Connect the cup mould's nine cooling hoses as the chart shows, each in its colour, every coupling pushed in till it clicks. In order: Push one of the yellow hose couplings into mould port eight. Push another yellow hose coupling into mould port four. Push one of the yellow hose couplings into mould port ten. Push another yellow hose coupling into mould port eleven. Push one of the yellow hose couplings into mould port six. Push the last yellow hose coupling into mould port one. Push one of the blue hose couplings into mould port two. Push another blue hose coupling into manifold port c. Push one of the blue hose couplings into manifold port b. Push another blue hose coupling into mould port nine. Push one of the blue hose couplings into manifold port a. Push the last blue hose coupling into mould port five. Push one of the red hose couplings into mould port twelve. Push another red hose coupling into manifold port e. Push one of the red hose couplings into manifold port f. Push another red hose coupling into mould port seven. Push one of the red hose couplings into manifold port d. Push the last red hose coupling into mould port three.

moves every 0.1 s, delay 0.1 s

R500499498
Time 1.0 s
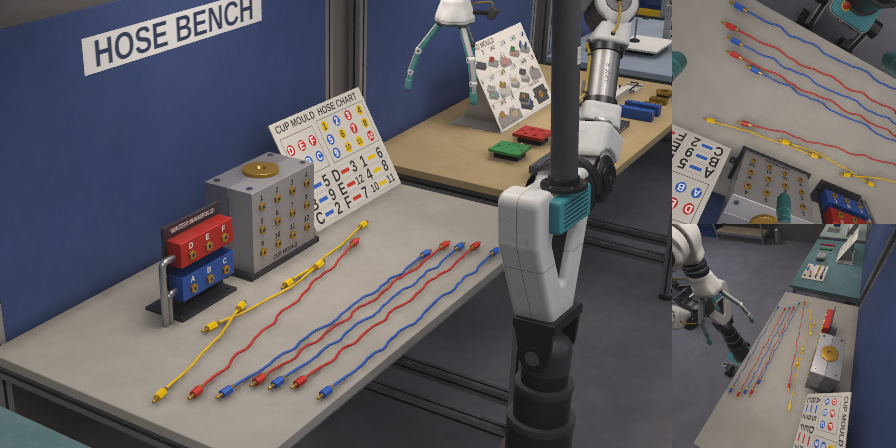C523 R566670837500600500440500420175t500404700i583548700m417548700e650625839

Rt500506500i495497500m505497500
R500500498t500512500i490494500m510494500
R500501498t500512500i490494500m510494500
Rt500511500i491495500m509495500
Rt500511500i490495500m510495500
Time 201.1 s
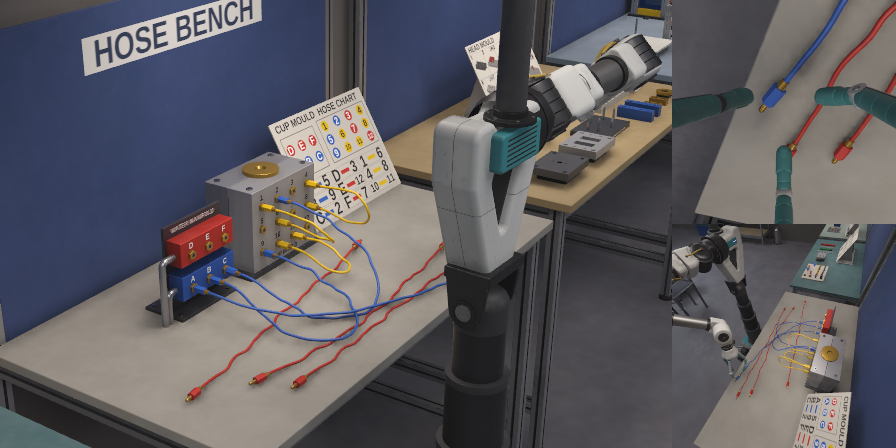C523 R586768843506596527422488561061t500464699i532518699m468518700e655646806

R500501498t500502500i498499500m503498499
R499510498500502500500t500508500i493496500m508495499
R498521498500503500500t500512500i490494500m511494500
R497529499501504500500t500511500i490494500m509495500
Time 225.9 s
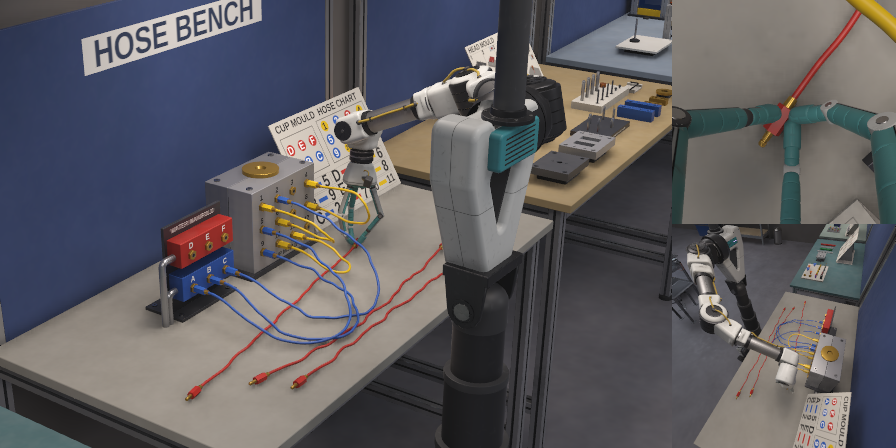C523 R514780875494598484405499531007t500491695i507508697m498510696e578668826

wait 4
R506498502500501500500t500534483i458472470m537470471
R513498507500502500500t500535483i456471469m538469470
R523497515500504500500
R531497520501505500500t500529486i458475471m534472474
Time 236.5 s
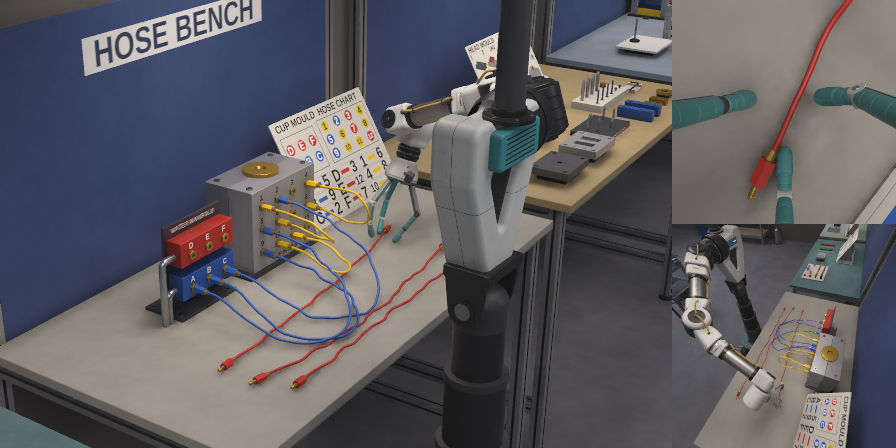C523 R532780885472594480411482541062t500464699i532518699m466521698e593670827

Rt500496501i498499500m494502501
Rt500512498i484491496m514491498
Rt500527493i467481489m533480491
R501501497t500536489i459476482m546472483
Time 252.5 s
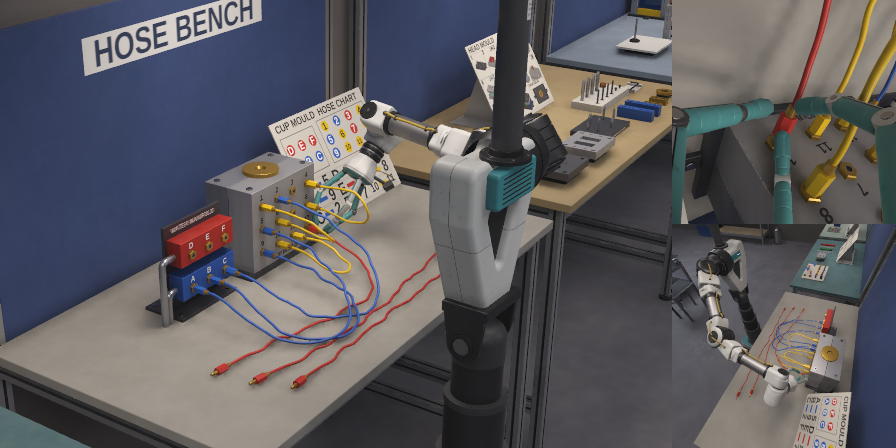C523 R495768870446573458448432447025t500483699i515508699m482512701e584704822

Rm498507502
Rm499506502
Rm500505501
Rm500504501
Rm501503501
R500501491501498502500
R503500488503497505500m501502501
R506500484505496508500m502502501
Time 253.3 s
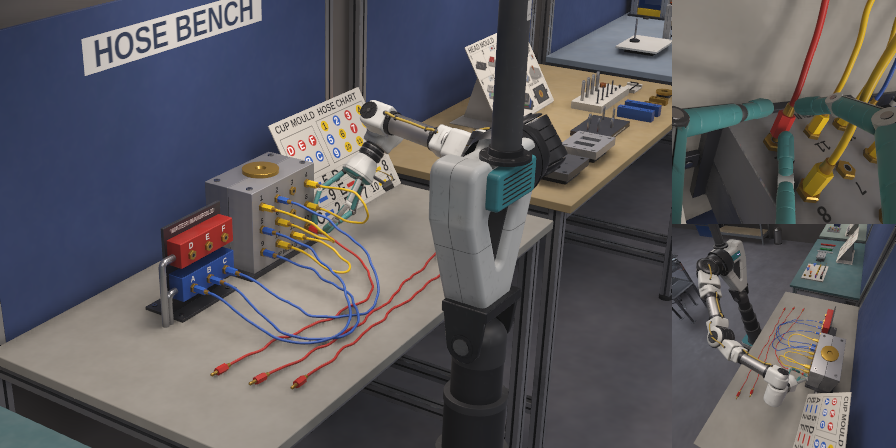C523 R494768870446573458450432447025t500483699i515508699m482512700e586704822

R509499481506496510500i500501500m504502500
R507500483506496509500m503498499
R505500487m501496498
R501501490m501497499
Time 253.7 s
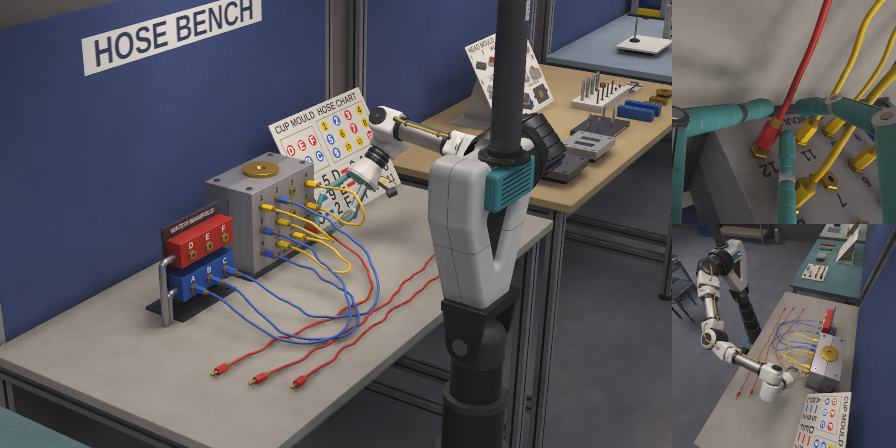C523 R496769866441571460457431442023t500483699i515509699m484512701e595707821

hold
hold
R500499496
Rm501502500
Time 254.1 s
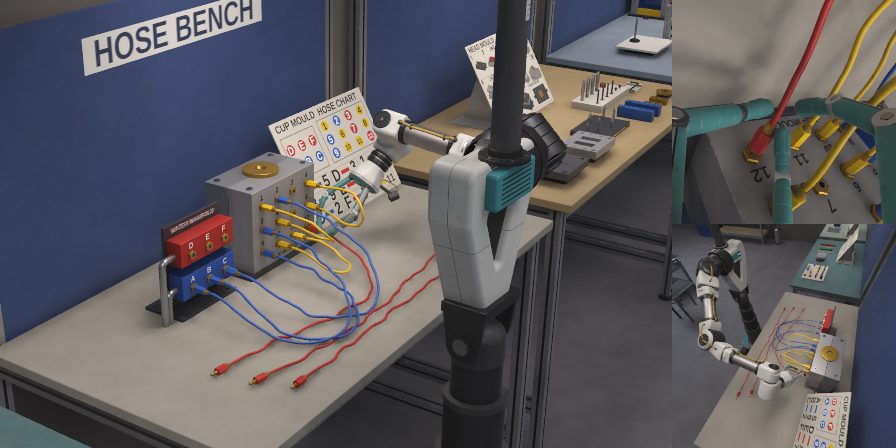C523 R496769864440569460459431440022t500483699i515509699m485507699e598708820

hold
Ri500499500m502502500
R499499498t500504500i496497500m505499500
R496500499
R495500500t500504500i496498500m504499500
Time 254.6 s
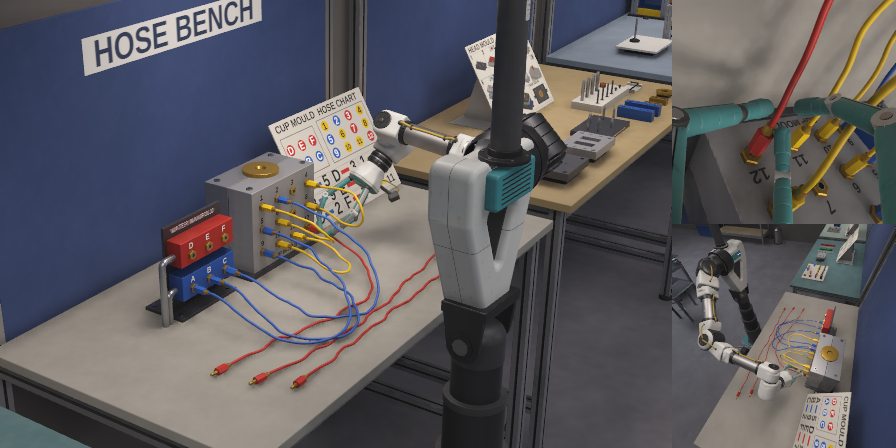C523 R496769864440569460460431440019t500484699i514508699m487506699e598709820

R495500501t500505500i496498500m504498500
R496499501i496498500m504498500
Rt500505500i496498500m504498500
Rt500505500i496498500m504497500
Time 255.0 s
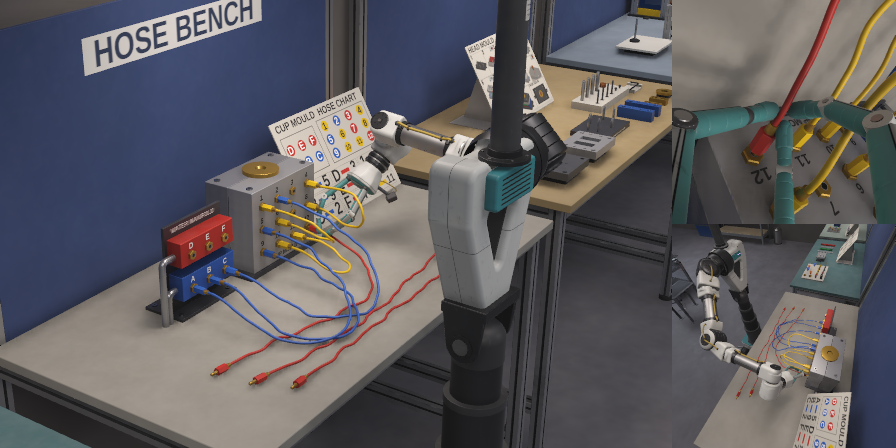C523 R494770864440569460460431440007t500489700i508504699m493505699e595709820

Rt500506500i496498500m504497500
Rt500507500i495498500m505496500
Rt500502499i494497499m505495499
Ri493496499m506494499
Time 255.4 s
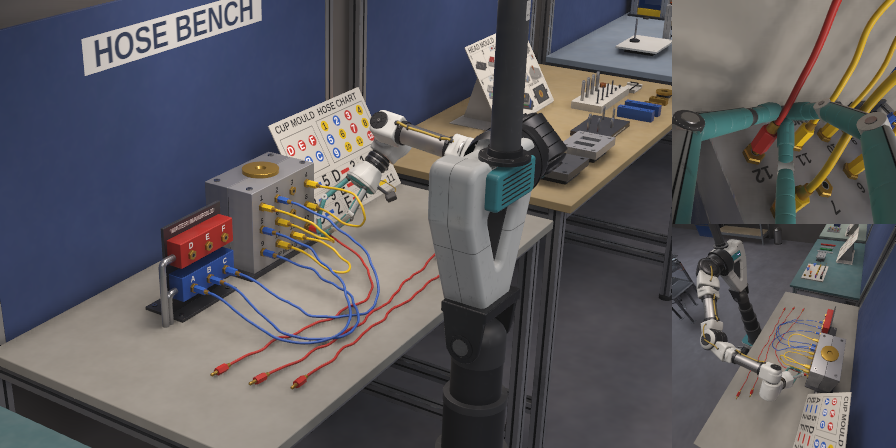C523 R494770865440570460460431440003t500491701i507504701m495505701e595709820

Rm507494498
Rt500515495i485491493m515490492
Rt500532486i465480478m535479478
Rt500545475i449471461m551469460
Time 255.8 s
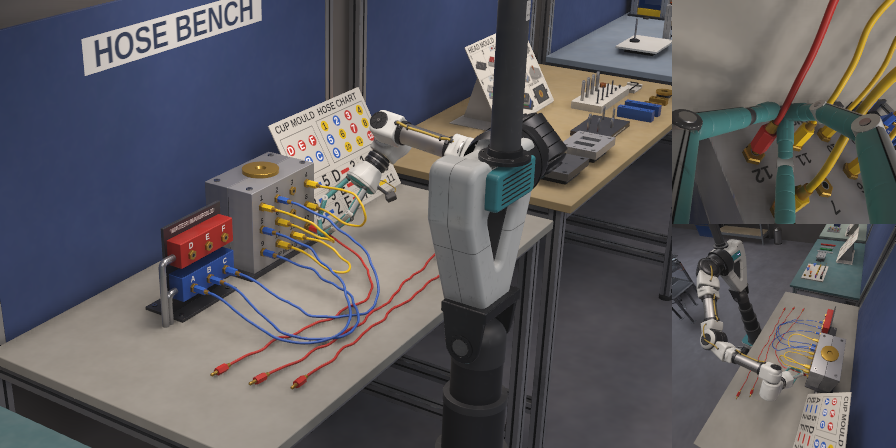C523 R494770865440570460460431440000t500492700i504502701m497503701e595709820

Rt500546473i447470458m553468457
Rt500545474
R500498498
Rt500540479i452473466m547471465
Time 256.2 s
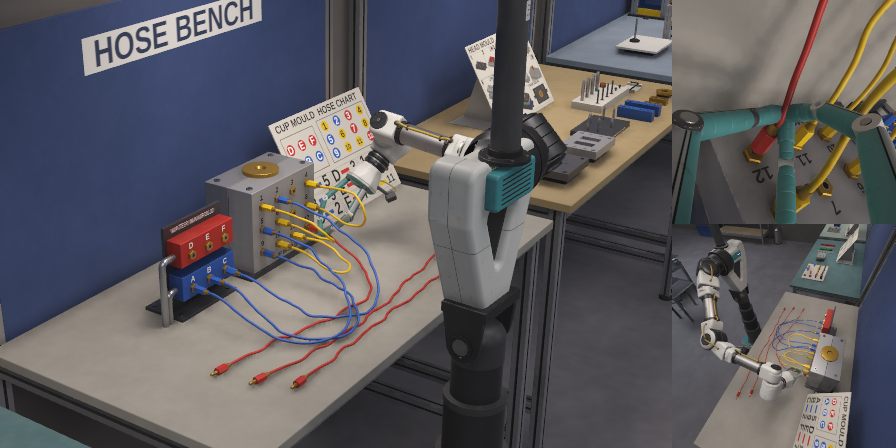C523 R494770865440570460460431440000t500494699i504502699m498504700e595709820

Rt500535483i458476472m541474471
Rt500534483i459477473m540474472
Rt500527488i467482481m532479480
Rt500522491i473485485m526482485
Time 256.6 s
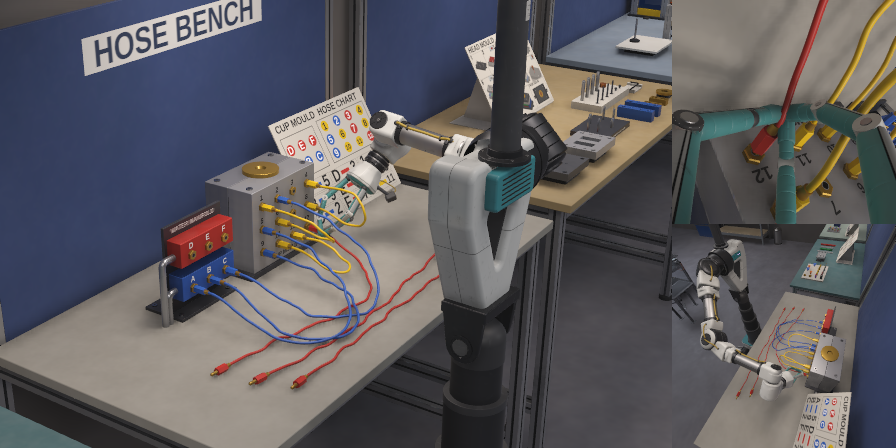C523 R494770864440570460460431440000t500494699i504502700m498504700e595709820

hold
hold
Rm526482485
Rt500515494i481490490m517487490
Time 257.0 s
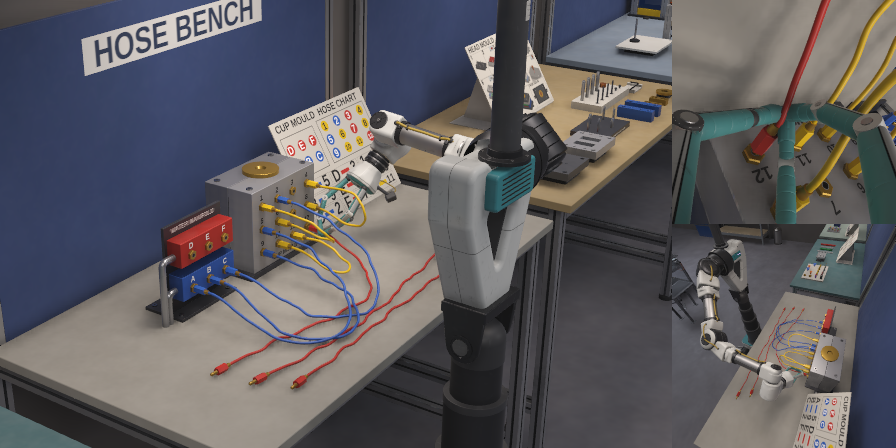C523 R494770864440570460460431440000t500493699i504502700m498504700e595709820

Rt500500498i498499496m501497496
Rt500491500i509506499m489504499
Rt500489501i511507501m487505500
Rt500490502i512508502m488505501
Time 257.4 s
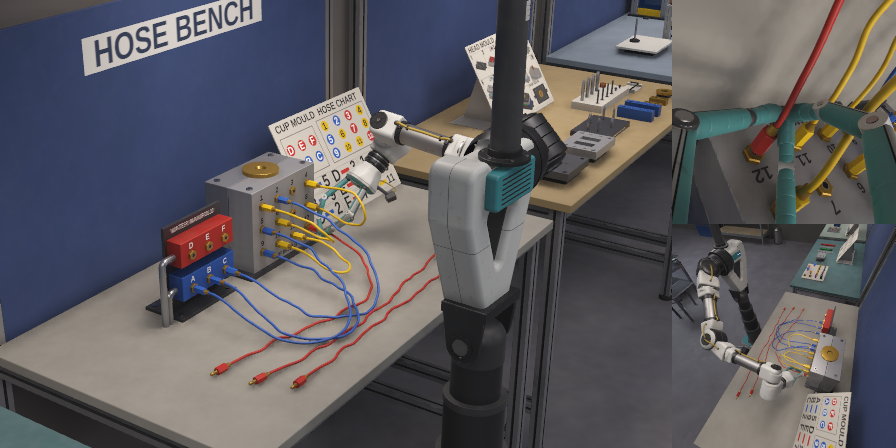C523 R494770865440570460460431440009t500487699i508505698m492505698e595709820

Rt500497501i508505501m491504501
Rm493504501
Rm494504501
R501497497t500501500
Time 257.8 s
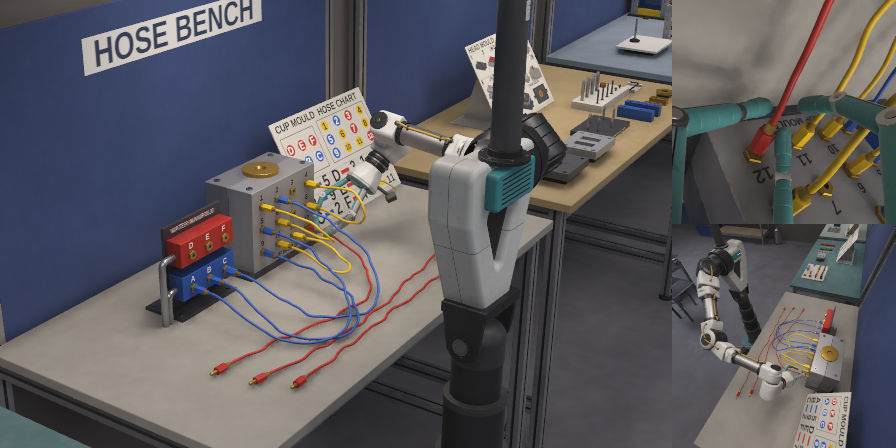C523 R494770865440569460460431440026t500482700i518511700m484508699e595709820

Ri499500500
R503496498501501500500i499499500m497504501
R504495499i498499500m498504501
R506494499i498499500m499504501
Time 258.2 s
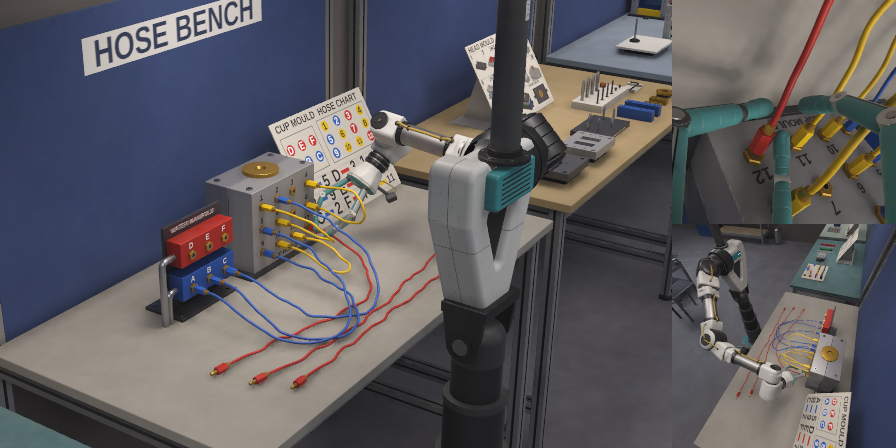C523 R495770865440569461459431440026t500483700i518510699m482508700e597709820

R507494499501501501500i498499500m501503501
R506495498m502503500
Rm503502500
hold
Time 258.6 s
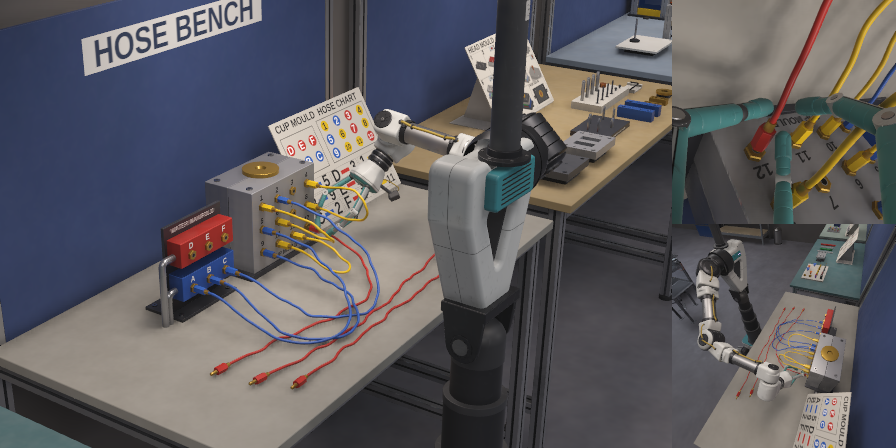C523 R496769865439569462459431441025t500483700i515509699m482510700e599708820

Rm503501499
hold
Rm502501500
Rm501500500
Rm501500500
R500498499t500504500i498499500m502498500
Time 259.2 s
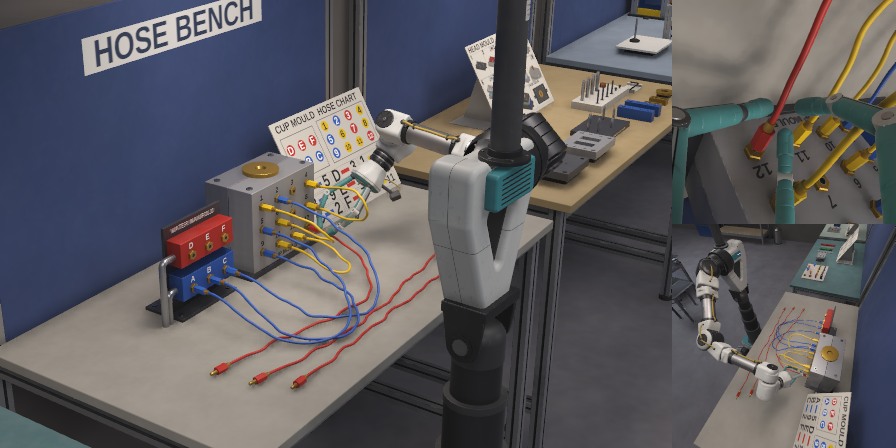C523 R497769865439569462459431440022t500483700i515509699m485510699e599708820

R499499501t500506500i496498500m504497500
R497499503t500506499i496498500m504497500
R496499503t500506499i496498500m504497500
R496499503t500506500i496498500m504497500
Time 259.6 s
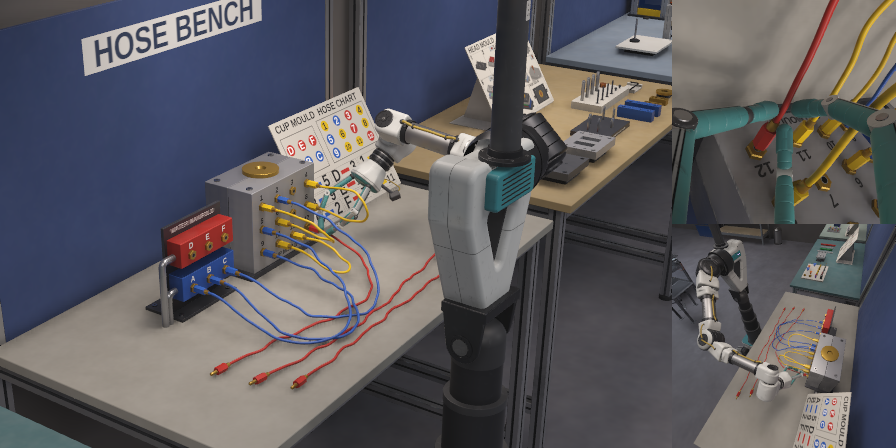C523 R496769866439569462459431440012t500489699i511507699m489507699e598708820

R497499501i496498500m504497500
Rt500505500i495497500m504497500
Rt500507499m504496499
Rt500504499i494496499m505495499
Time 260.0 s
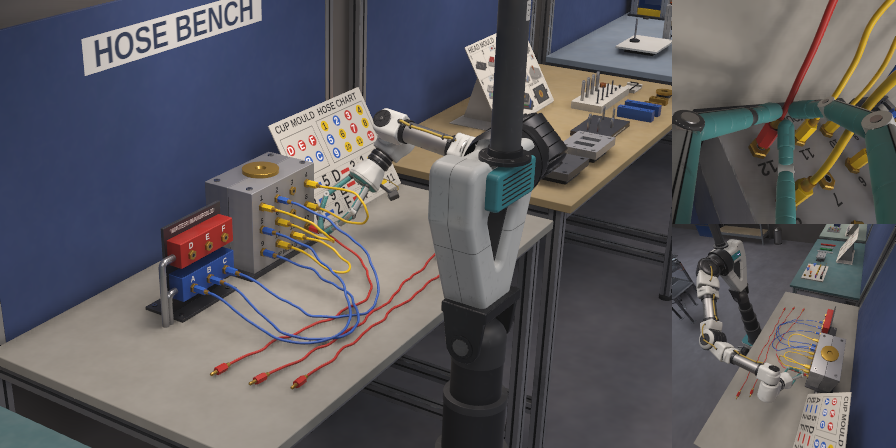C523 R496769866439569462459431440007t500492701i510506701m493507700e596708821

Rt500503499i493496499
Ri497498498m505494499
Ri497499498m505494499
hold
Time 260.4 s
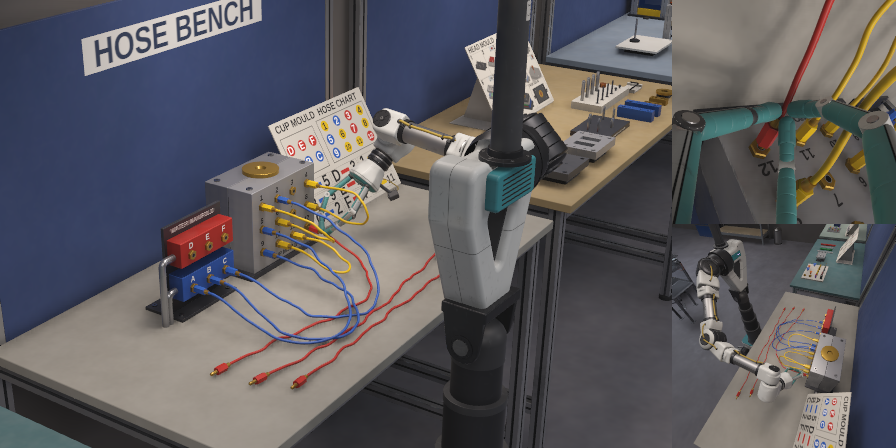C523 R496769866439569462459431440005t500491701i509505701m496505700e596708821

Rt500505498m501496499
Rt500521491i477487489m521485488
Rt500537481i458476474m539474472
Rt500547472i447469460m550467459
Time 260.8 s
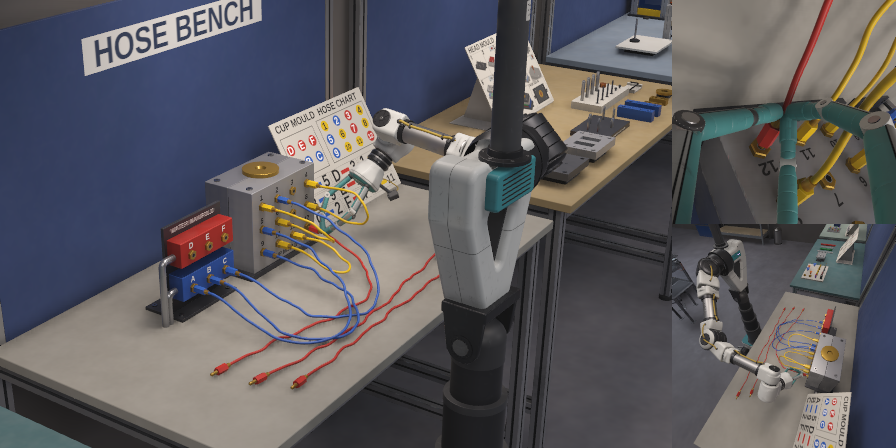C523 R495769866439569462459431440000t500493700i507504699m500504699e596708821

Rt500546473i448470461
Rt500545474m548468461
Ri448471462
hold
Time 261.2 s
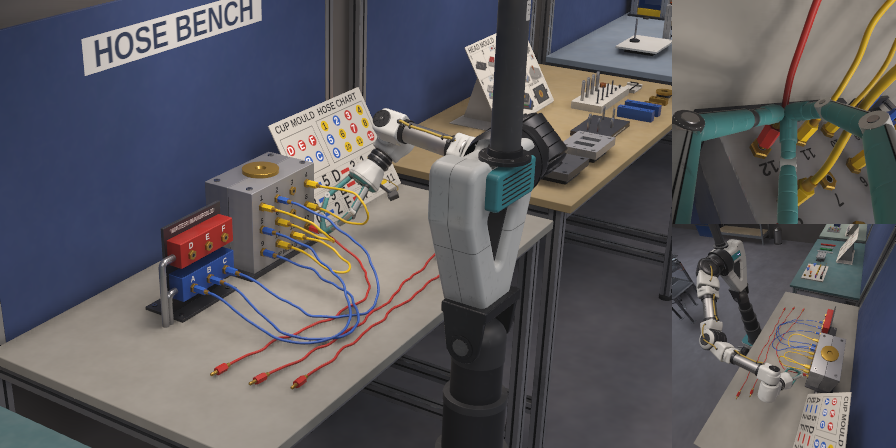C523 R495769866439569462459431440000t500494699i507503699m501504698e596708821

hold
R499497498
R498495498
R497493499
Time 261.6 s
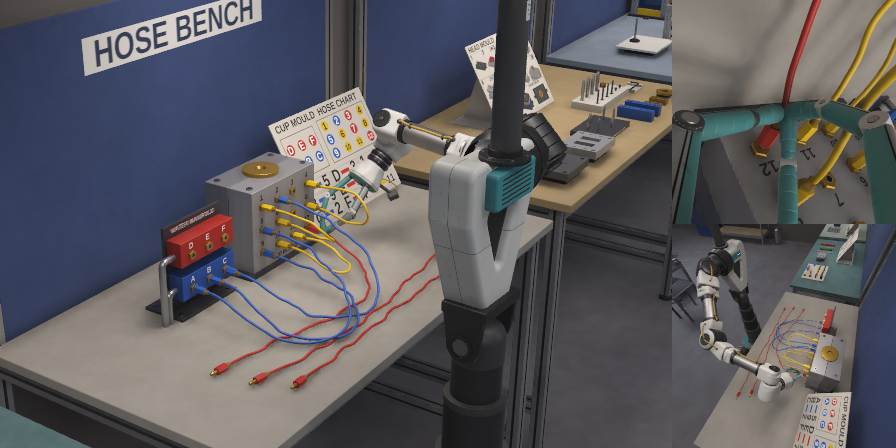C523 R495769866439569462459431440000t500494699i507503699m501504698e596708821

R494493501
R490493503
R487494505
R484494506
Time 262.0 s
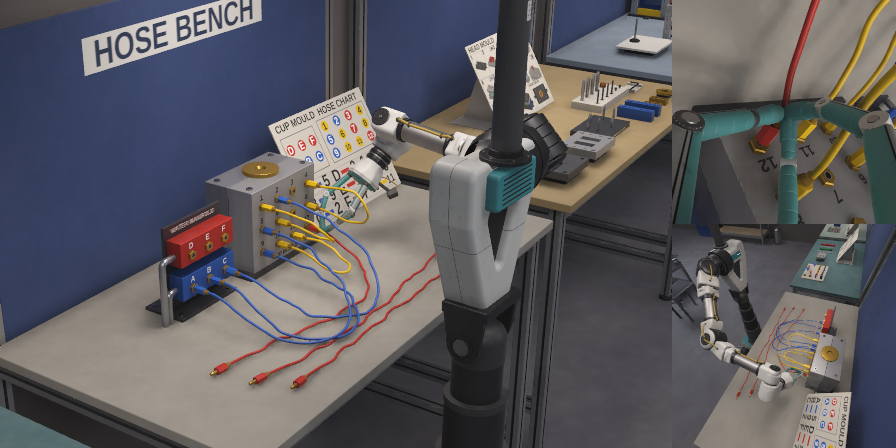C523 R495768867440570461459431440000t500494699i507503699m501504698e594708821

R483494507
R483494507
R485494504
R486494503m547467461
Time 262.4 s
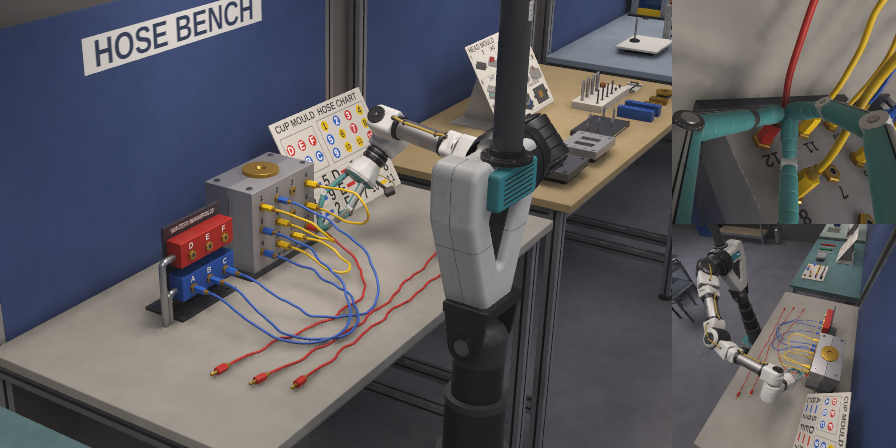C523 R494768868440570461458431441000t500494699i507503699m502505698e589707821

R489495501
R492495499
R496496498
R498496496
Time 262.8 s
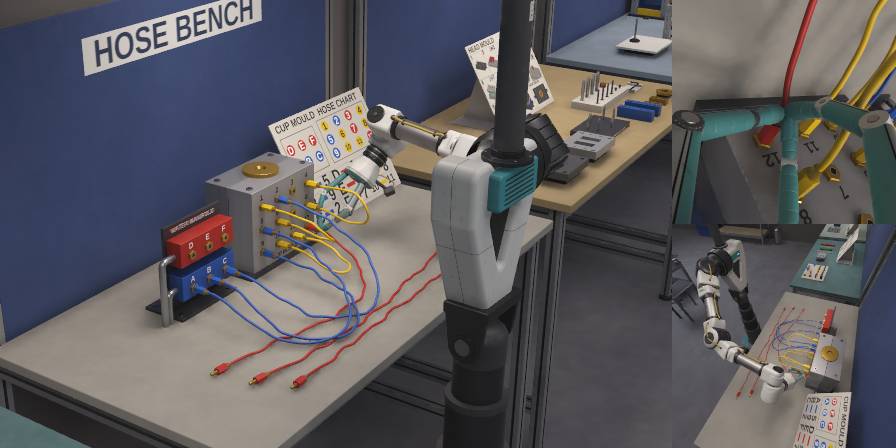C523 R494768868440570461458431441000t500494699i507503699m502504698e590707821

R498496496
hold
hold
hold
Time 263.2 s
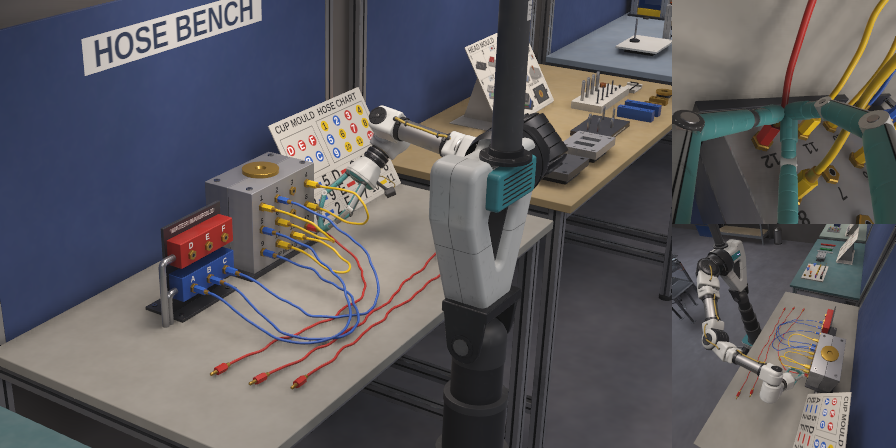C523 R494768868440570461458431440000t500494699i507503699m502504698e593708821

R496496498
hold
hold
hold
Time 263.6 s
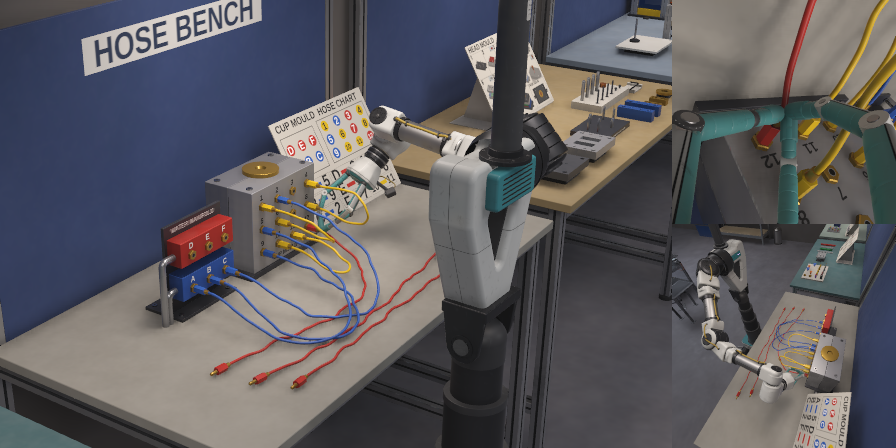C523 R494768868439570462459431440000t500494699i507503699m502504698e593708821

hold
hold
hold
R506489501t500542476i449472464m545469464
R517481505501500501500t500522488i469484481m525481482
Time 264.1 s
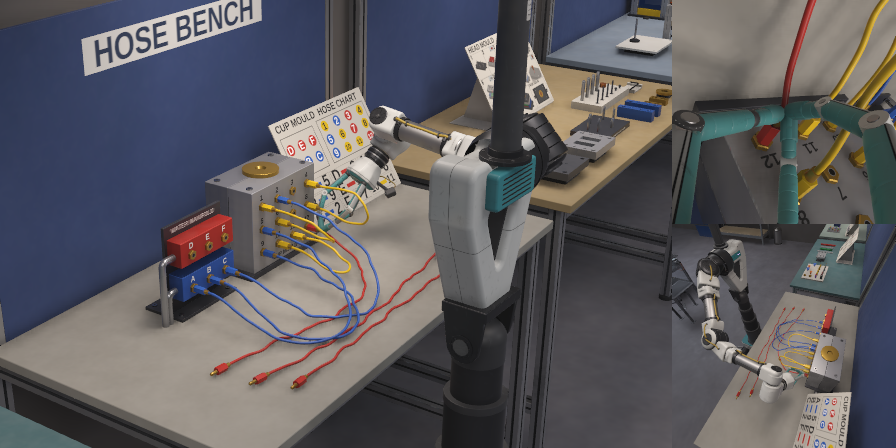C523 R494768868439570461459431440000t500494699i507503699m502504698e593708821

R529465508502499501500t500490498i503503497m489501498
R537450509504497500500t500472501i523515501m468514502
R536436507506494499500t500470503i525519503m469516503e526472509
R524431501508491498500i519512503e517469510
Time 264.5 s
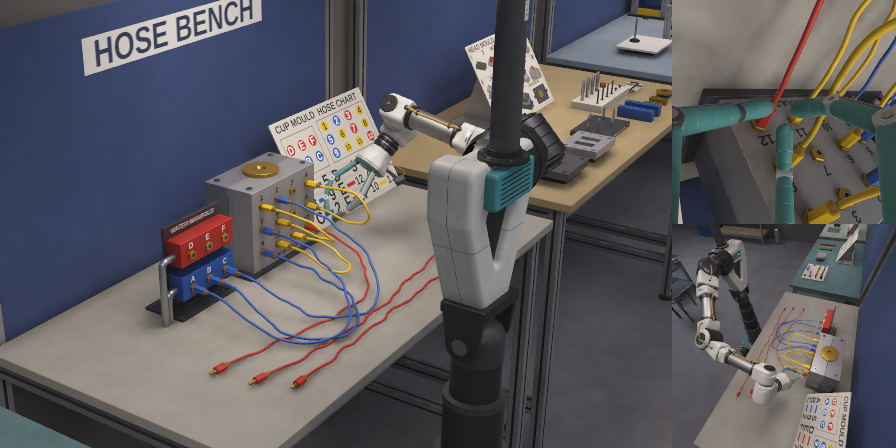C523 R501758870440570462460432438035t500474699i520511698m481511699e599705822

R509427493510488498500
R499426483511486498500
R489434468513484498500
R481446453513483499500
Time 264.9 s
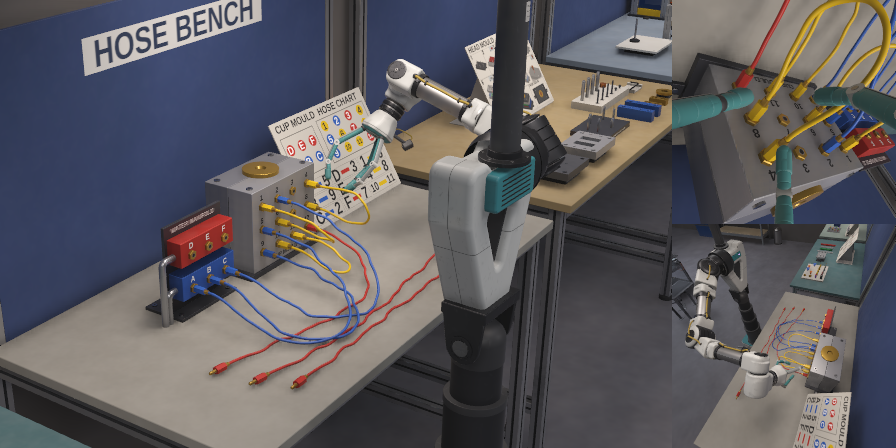C523 R505738869445575463466440427060t500463700i531518700m469518699e604696825

R475464441513482499500
R472478434512482499500
R470489429511482499500
R469495427511483500500
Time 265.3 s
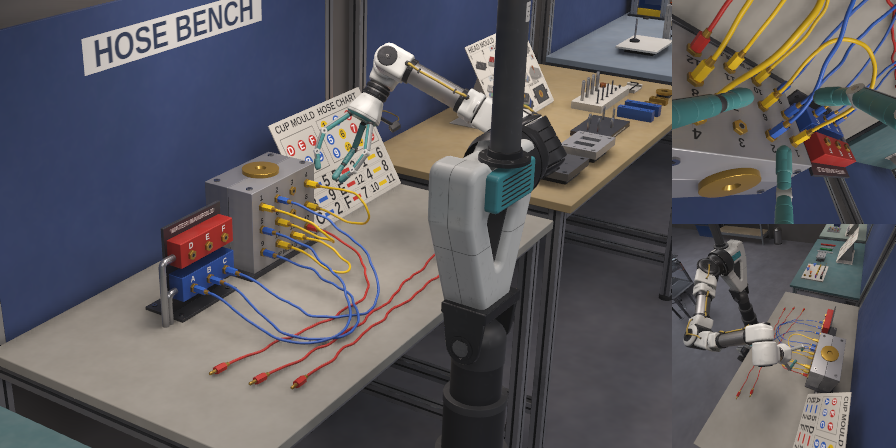C523 R498727852453581465480451415060t500463700i531518700m469518699e604693826

R469497427510483500500
R469498426510483500500
R468498427509482500500e475507500
R468498427509482500500
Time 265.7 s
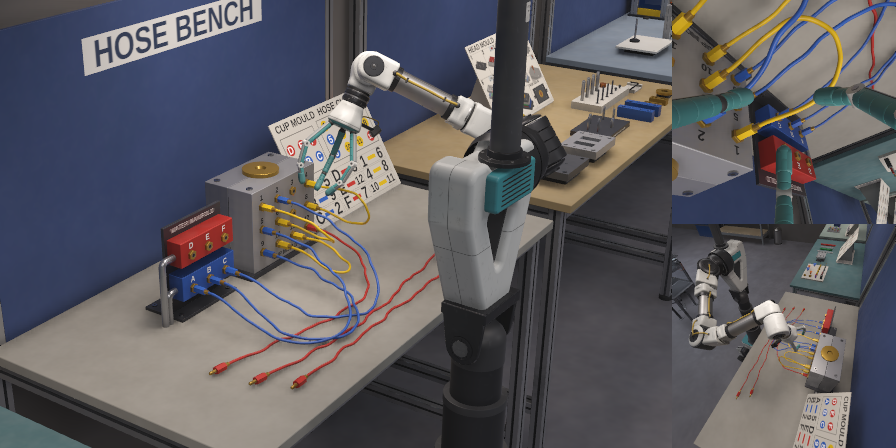C523 R488726828460586466498463407060t500463700i531518700m469518699e598697825

R468498427508482500500
R469498427508482500500
R469498427508482500500
R469498427508482500500
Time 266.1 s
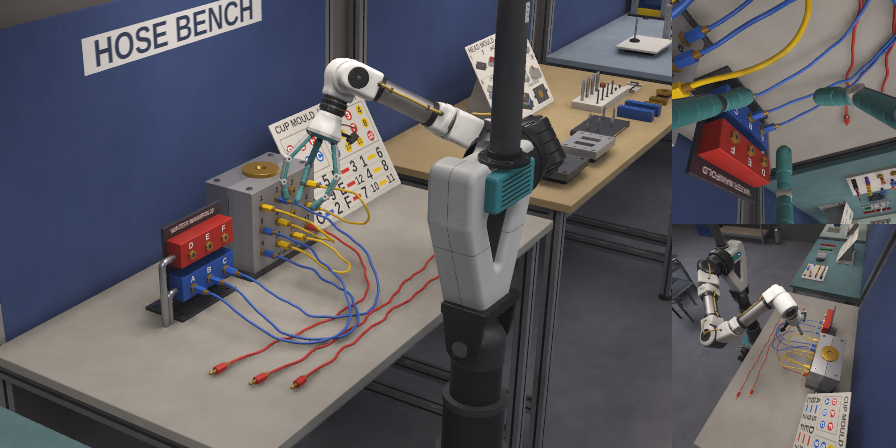C523 R479727807467589467515471406060t500463700i531518700m469518699e586699825

R469499426507482500500
R469500427507482499500
R469505427507481499500
R469510429507481499500
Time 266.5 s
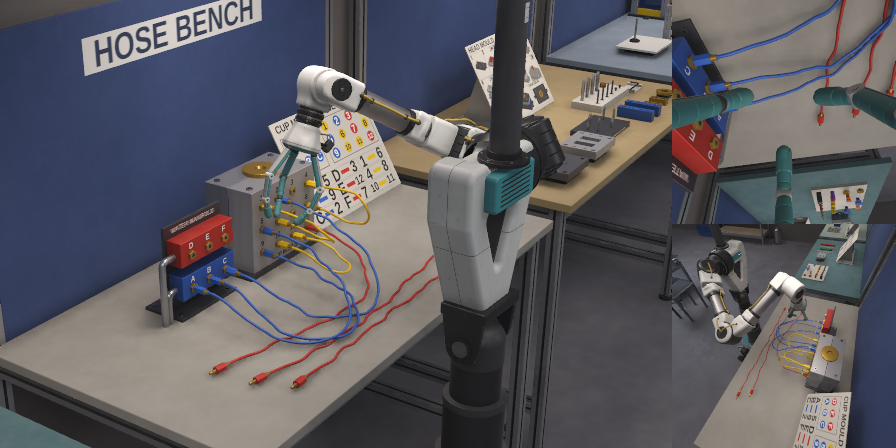C523 R471727788473591468531477408060t500463700i531518700m469518699e574700823

R470519431506481500500
R471527434506481500500
R473536438505481500500
R475543440505481500500
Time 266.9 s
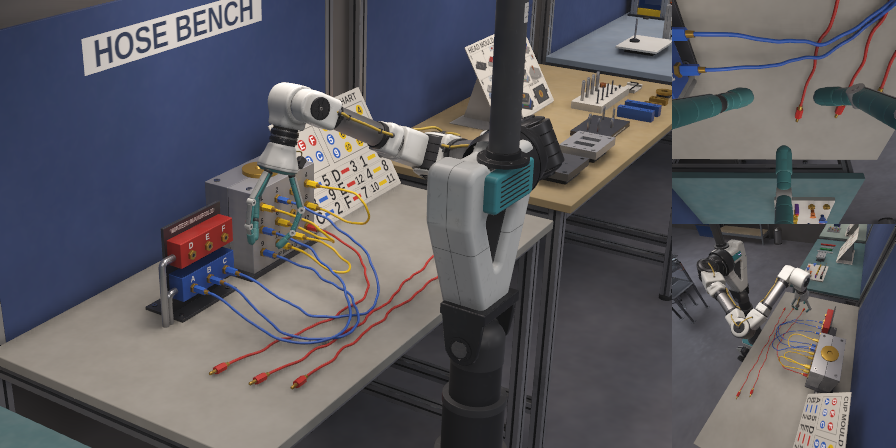C523 R461735766481593470551483415060t500463700i531518700m469518699e554704815

R476547443504481499500
R476549444504482499500
R476550445504482500500
R476550446504482500500
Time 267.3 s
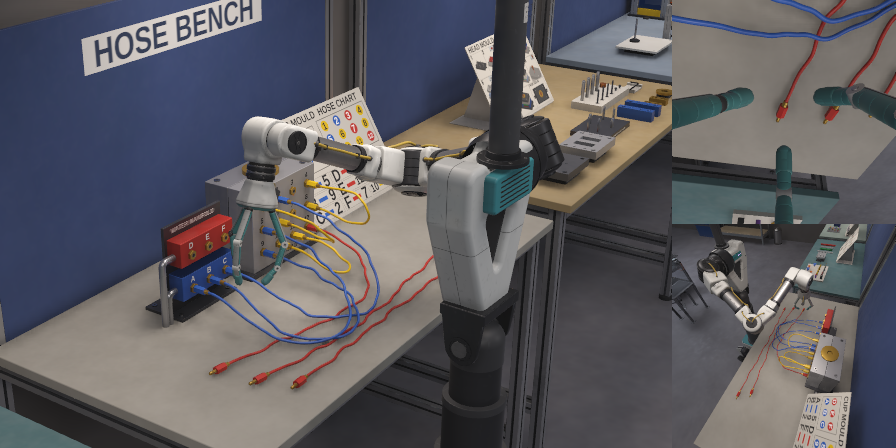C523 R454749749488595471566485426060t500463700i531518700m469518699e542709805

R478548448503483500500
R480544451503484500500
R483537459502487500500
R487528468502490500500
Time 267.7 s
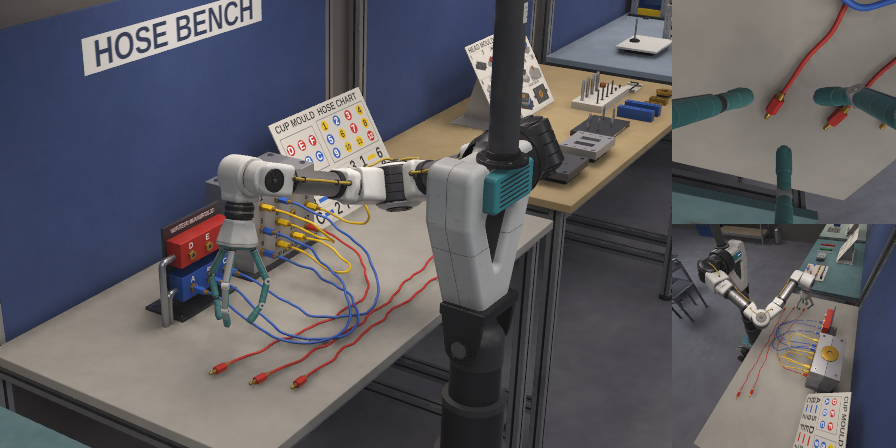C523 R448764735494596472578487438060t500463700i531518700m469518699e533713795

R492518480501494500500
R496509489
hold
hold
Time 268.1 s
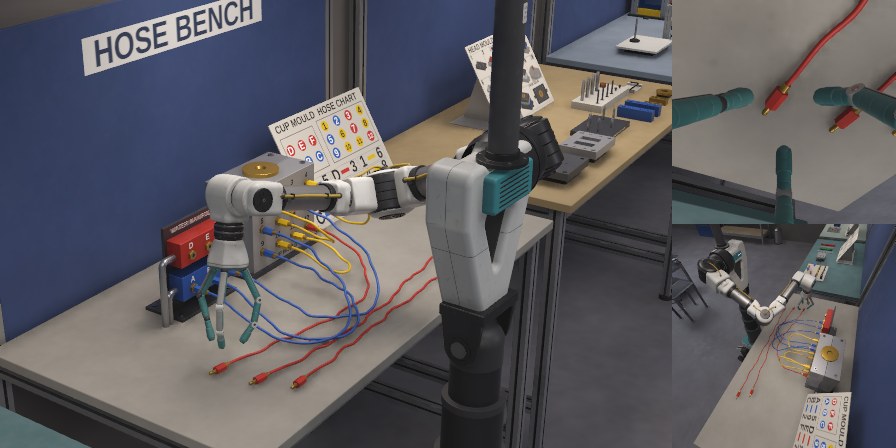C523 R446768730496596472581487443060t500463700i531518700m469518699e530714791

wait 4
R500500499
hold
hold
R502511497t500506500i495497500m505497500
R504522496500501500500t500511500i490494500m509495500
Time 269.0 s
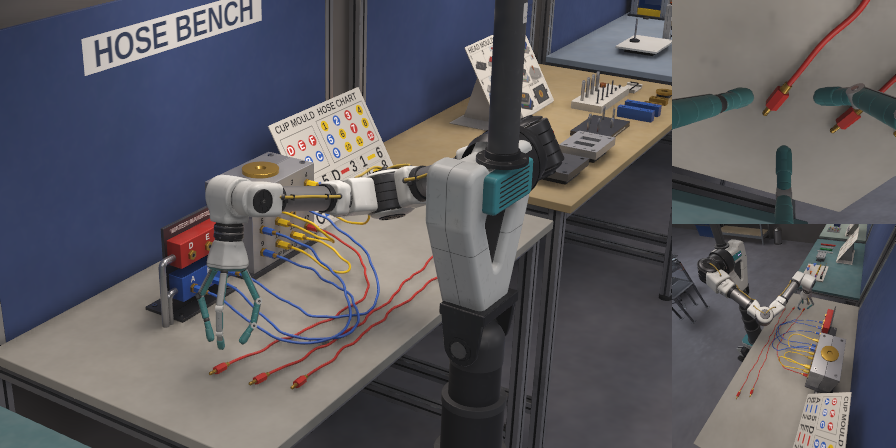C523 R446768730495596472581487443060t500463700i531518700m469518699e530715791

R505531496500502500500t500512500i489494500m510494500
R505533496t500505499i493496499m506496499
R503528497t500519494i476486491m524486492
R502522498t500501500i498499500m501499500
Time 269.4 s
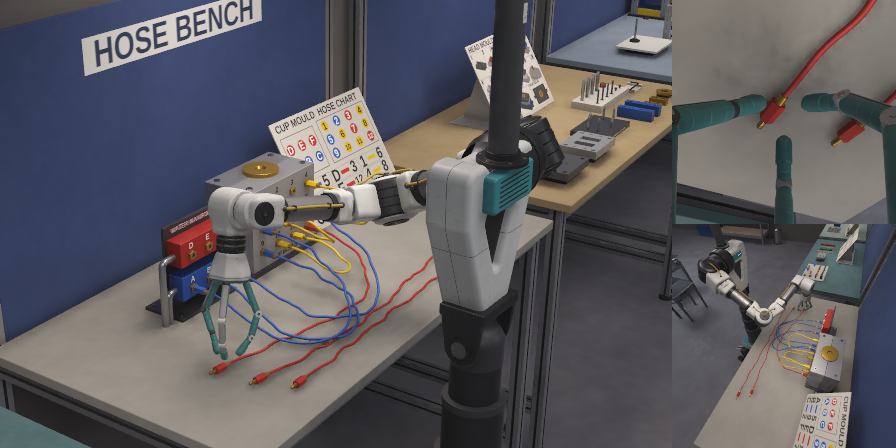C523 R447777729495596472580487441033t500476699i519511699m480511699e532719790

R501514498t500513497i485492495m515492495
Rt500492503i512507504m490506504
Rm492505503
Rt500490503i514507504m488506504
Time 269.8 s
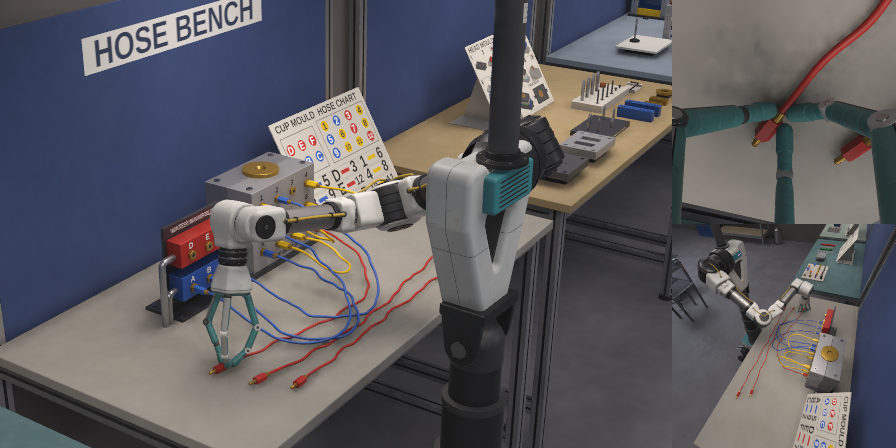C523 R447781729495596472580487441011t500486697i508505696m490507696e533720789

R500501499i507503502m496502501
Rt500494502i506503502
Rm501499500
Rt500500501i501500502m503498500
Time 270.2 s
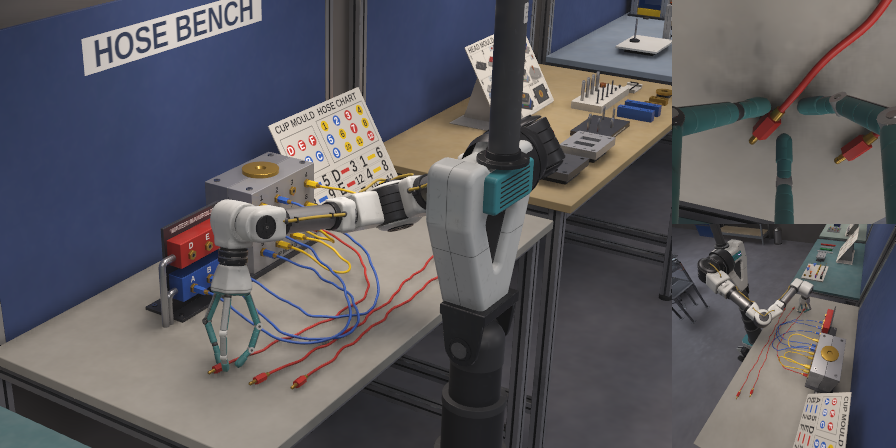C523 R447781729495596472580488441030t500480699i517510699m480512700e533720789

R501503499t500504501i498498501m505497500
R501504499t500504500i497498501m505497500
Rt500506500i496497500m505497500
R501505498t500505500i497497500m505497500
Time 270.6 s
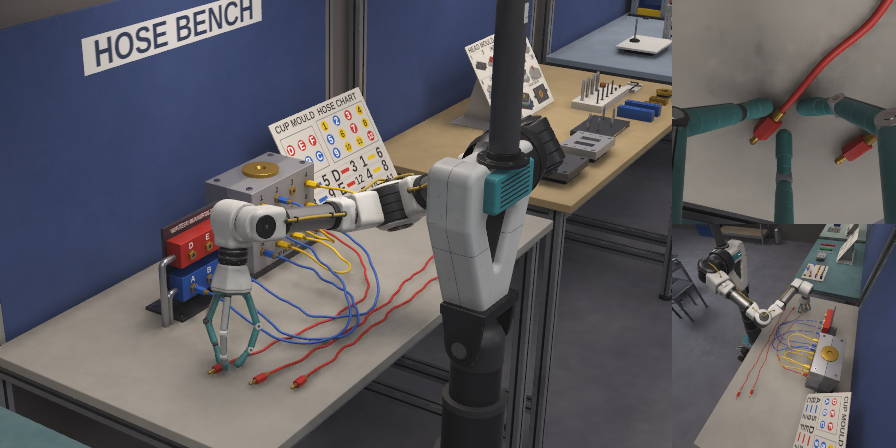C523 R447781729494596472580488441021t500483699i514510699m485509700e533720789

R501504498t500505500i497497500m505497500
Rt500498500i497497500m500499499
Ri497497500
Ri497497500
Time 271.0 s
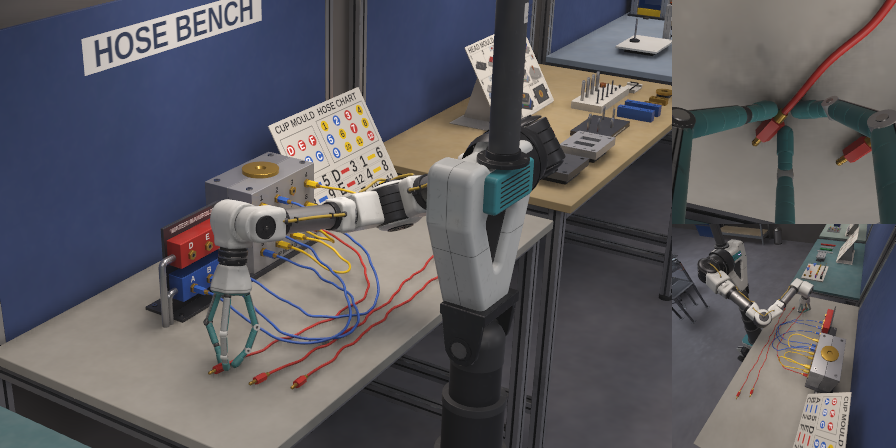C523 R447781729494596472580488441016t500486699i510507699m486509700e533720789

Ri497498501
Ri497498501
Ri497497500
Ri496497500
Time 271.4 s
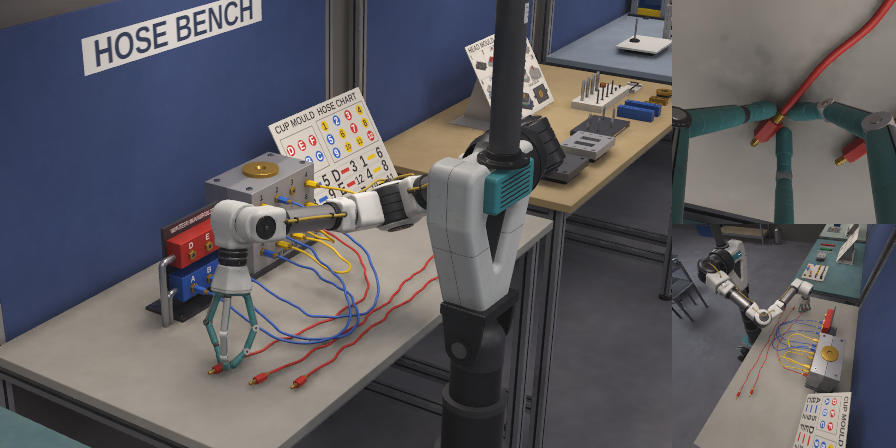C523 R447781729494596472580488441014t500486699i507505700m486508699e533720789

Ri496496500
R501501498i496496500
R501490499t500506498i490493495m511494496
R502477500501502500500t500524491i471481482m531482485
